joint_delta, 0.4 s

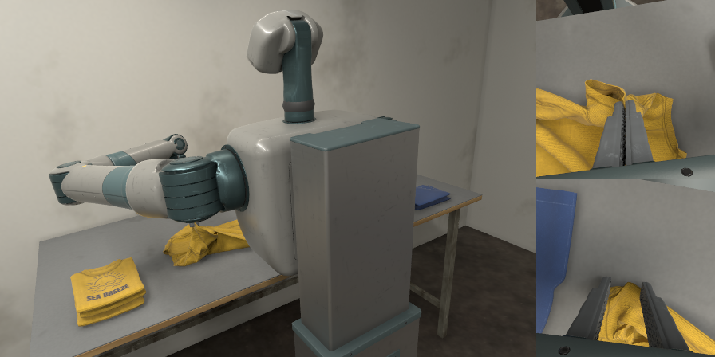R joints 73 38 -95 135 -110 89 -82, 403 -138 32, 0 0 -100, 1 100 0, 40. L joints 83 31 -86 100 104 -99 70, 510 129 133, -38 0 -93, 1 100 0, 2. Torso joints 702. Base. Camera -577 422 665, 83 -44 -34, -49 -87 -8

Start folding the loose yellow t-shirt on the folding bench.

R495499497495493497497494 L501500500500500499501498 B500500500
